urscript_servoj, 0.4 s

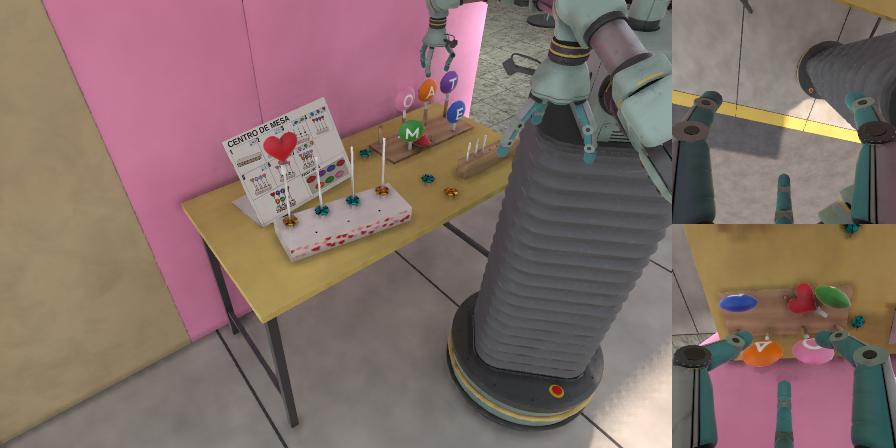R joints 96 74 -103 82 124 -101 25, 450 -555 298, 0 0 -100, 97 23 0, 79, tips 0 -48 147, 41 24 147, -41 24 147. L joints 143 74 -95 133 -105 146 -82, 242 338 545, 0 0 -100, 0 -100 0, 142, tips 0 82 147, 71 -41 147, -71 -41 147. Torso joints 493. Base. Camera 449 1106 988, 18 -73 -66, -98 -20 -4
servoj([1.6837, 1.2906, -1.7980, 1.4256, 2.1600, -1.7564, 0.4437]) # right
rq_move(112) # right
set_thumb([0.000, -0.048, 0.147]) # right
set_index([0.041, 0.024, 0.147]) # right
set_middle([-0.041, 0.024, 0.147]) # right
servoj([2.4897, 1.2958, -1.6562, 2.3167, -1.8375, 2.5566, -1.4330]) # left
rq_move(0) # left
set_thumb([0.000, 0.082, 0.147]) # left
set_index([0.071, -0.041, 0.147]) # left
set_middle([-0.071, -0.041, 0.147]) # left
set_torso([0.493])
set_base([0.000, 0.000, 0.0000])

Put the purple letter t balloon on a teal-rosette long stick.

servoj([1.5643, 1.3732, -1.7521, 1.1563, 2.1461, -1.6676, 0.0201]) # right
rq_move(107) # right
set_thumb([0.000, -0.049, 0.147]) # right
set_index([0.042, 0.025, 0.147]) # right
set_middle([-0.042, 0.025, 0.147]) # right
set_base([0.000, 0.000, -0.0002])
